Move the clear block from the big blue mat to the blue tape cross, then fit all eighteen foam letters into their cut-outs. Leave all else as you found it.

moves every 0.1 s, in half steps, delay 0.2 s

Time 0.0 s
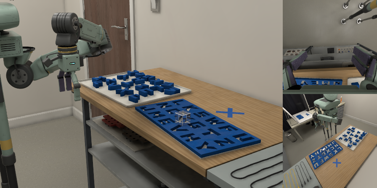C517 R439595549500600500454500589120e456563633

hold
B501498500
B503494501
B505489501
B508483502
B510477503
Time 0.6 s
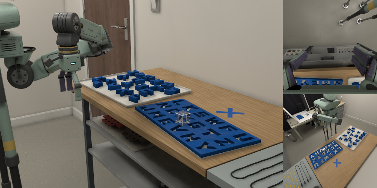C517 R441595548500600500453500589120e457563633

B513472504
B514468504
B516464504
B518461504
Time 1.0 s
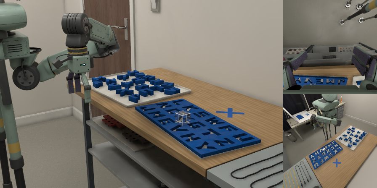C517 R450595543500600500453500588120e464563628

B519459505
B519458505
B519458505
B520458505
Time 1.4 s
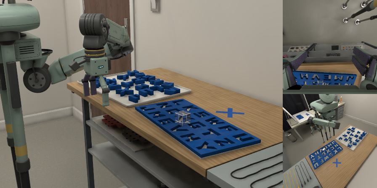C517 R466595533500600500451500587120e478563619

B519458505
B518460505
B517463505
B515467504
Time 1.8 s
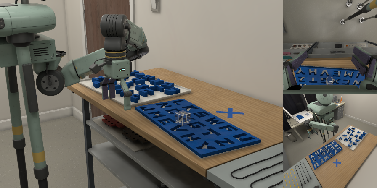C517 R482595523500600500450500587120e494563609

B513471503
B511475503
B509480502
B506486502
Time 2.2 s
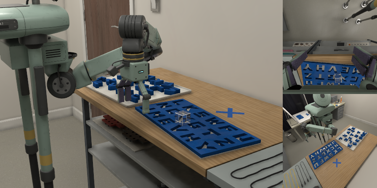C517 R494595516500600500449500586120e506563601

B504492501
hold
hold
hold
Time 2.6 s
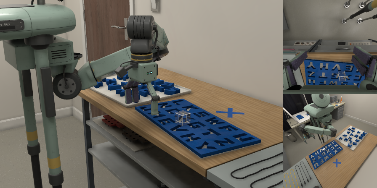C517 R500595513500600500449500586120e512563598

hold
hold
R510500510500500500460
R519500525500498500460
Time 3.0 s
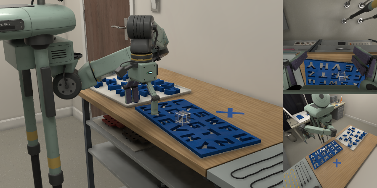C517 R500595513500600500449500586120e512563598

R534502542500496500460e489486551
R545504555500496500460e484482564
R558504570500494500460
R564508580500494500466
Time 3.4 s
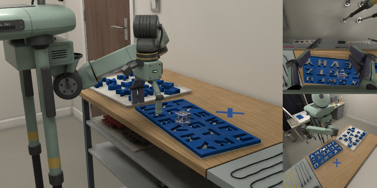C517 R504595518500600500448500585107e511563603

R571514586500494500500e478504579
R569516585502494500500e471494575
R569520585502492500500e475506568
R566524580500492500500
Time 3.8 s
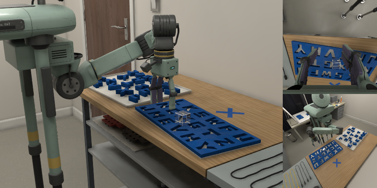C517 R520598537500600500444500583066e508564620

R558526570500494500500
R542524552500496498500e482504537
R528520533502496498500e483488523
R515516518e487486513
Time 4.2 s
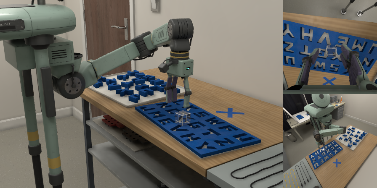C517 R533603553499600499440500580064e503567633

R507508506e492490507
hold
R500500500
hold
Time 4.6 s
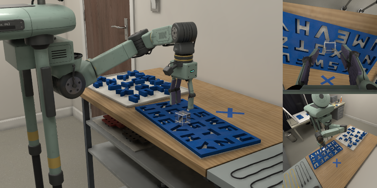C517 R536605556500600500439500579064e500565637

R500502500
R500514500
R500528500
R500540500
R500546500498502500500
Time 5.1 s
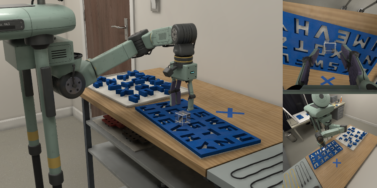C517 R536607556500600500439500579064e500565637

R500538500
R500524502500500500500
R500512502
R500504500
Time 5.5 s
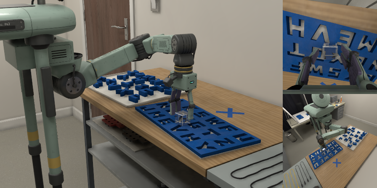C517 R536616556500600500439500580064e501570638

hold
R500498500500500500470
hold
R500500500
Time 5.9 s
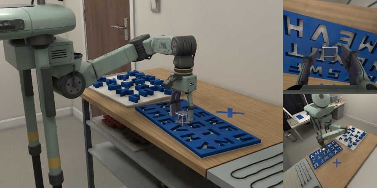C517 R536617556500600500439500579064e501570639

hold
hold
hold
hold
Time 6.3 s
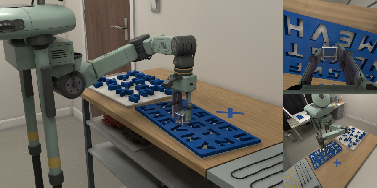C517 R536617556500600500439500579042e501570639

hold
R500500500500500500493
R500498500500500500504
hold
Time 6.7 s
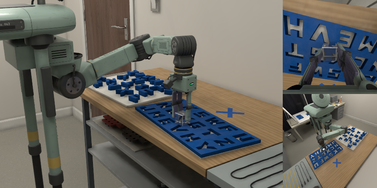C517 R536617556500600500439500579039e501570639

R500492500
R500484500
R500476500
R500472500
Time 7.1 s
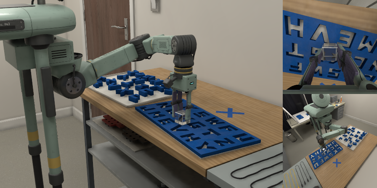C517 R536616556500600500439500579039e501570639

R500474500
R500482500
R500492500
hold
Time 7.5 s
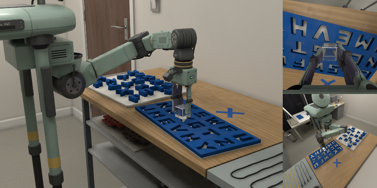C517 R536610556500600500439500579039e501568638

hold
R512496509
R529494519
R550496534
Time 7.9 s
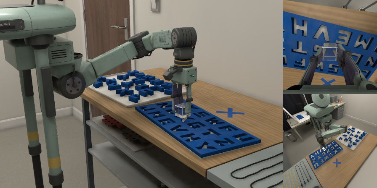C517 R536610556500600500439500579039e501567638

R569498548
R587498560
R600498567
R605500573
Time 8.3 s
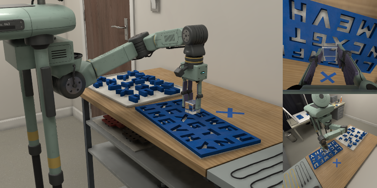C517 R548609565499600500439500579039e500568639

R605500573
R607504573
R603508570
R585520558
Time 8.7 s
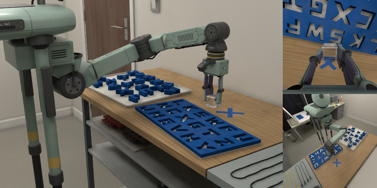C517 R570609580499600499439500579039e502570636

R563528541
R534530522
R513524507
R502514500
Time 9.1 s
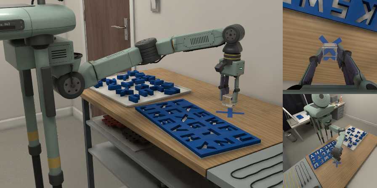C517 R586614591499600499439500579039e507573629

hold
hold
hold
R500508500
R500518500
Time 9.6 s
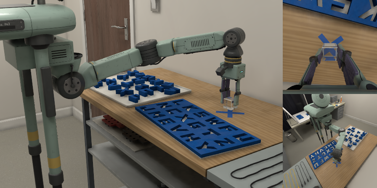C517 R587616592500600500439500579039e507574630

R500520500
R500514498
R500508498
R500506500
